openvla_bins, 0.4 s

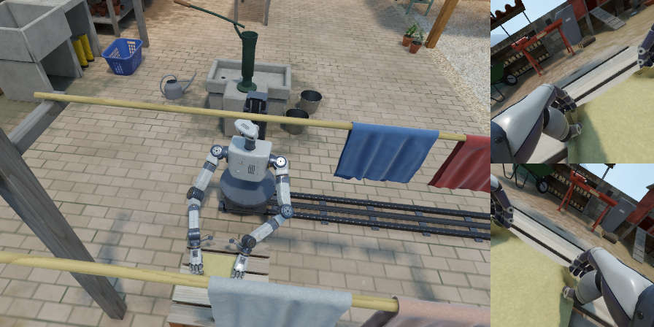R -273 655 1833, 15 85 50, 0 51 -86, 30, tips 15 24 124, 21 69 126, 4 69 125, -13 70 121, -28 72 109. L -67 680 1816, -29 81 52, 18 -49 86, 30, tips 15 -24 124, 21 -69 125, 4 -70 126, -12 -70 122, -27 -72 109. Base. Camera 2065, 4 -69 -72

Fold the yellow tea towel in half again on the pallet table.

126 140 116 128 129 127 80 128 128 128 128 128 128 128 128 128 128 128 128 128 128 128 126 140 116 127 127 129 80 128 128 128 128 128 128 128 128 128 128 128 128 128 128 128 128 128 128
